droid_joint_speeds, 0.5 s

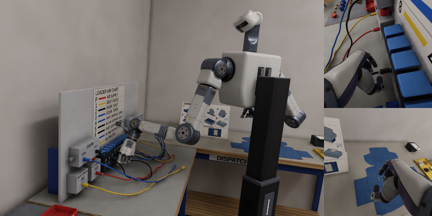R joints -21 35 14 130 0 -93 97, 384 -459 227, 36 4 -93, 10 -99 0, 19, tips 17 23 106, 17 70 107, 6 44 75, -10 40 66, -21 39 59. L joints -2 19 18 85 -13 -91 135, 376 562 47, 37 20 -91, 80 -56 21, 17, tips 17 -25 107, 17 -70 107, 7 -44 71, -10 -40 65, -21 -39 59. Torso joints 937. Base. Camera -836 1130 574, 81 -56 -16, -55 -83 7

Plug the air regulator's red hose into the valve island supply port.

[0.00, 0.00, 0.00, 0.00, 0.00, 0.00, 0.00, 0.80, 0.000, 0.000, 0.000, 0.000, 0.000, 0.000, 0.000, 0.000, 0.000, 0.000, 0.000, 0.000, 0.000, 0.000, 0.000, -0.02, 0.00, 0.01, 0.04, 0.01, -0.02, -0.01, 0.81, 0.000, -0.004, -0.001, 0.000, 0.004, -0.001, -0.002, 0.000, 0.009, 0.000, 0.000, 0.000, 0.000, 0.000, 0.000, 0.000, 0.000, 0.000, 0.000]
